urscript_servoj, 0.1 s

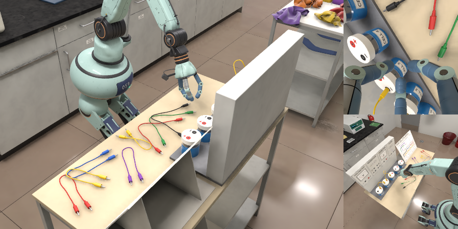R joints 16 13 115 -7 12 -117, 503 -170 128, 46 -21 -86, -23 91 -34, 25, tips 0 -20 147, 18 10 147, -18 10 147. Torso joints 205. Base. Camera 1004 -1303 984, -37 70 -61, 88 48 2
servoj([0.2865, 0.2332, 2.0071, -0.1274, 0.2092, -2.0373])
rq_move(211)
set_thumb([0.000, -0.020, 0.147])
set_index([0.018, 0.010, 0.147])
set_middle([-0.018, 0.010, 0.147])
set_torso([0.205])
set_base([0.000, 0.000, 0.0000])

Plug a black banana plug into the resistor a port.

servoj([0.3218, 0.2516, 2.0498, -0.1688, 0.0847, -2.1673])
rq_move(210)
set_thumb([0.000, -0.020, 0.146])
set_index([0.018, 0.011, 0.147])
set_middle([-0.018, 0.010, 0.146])
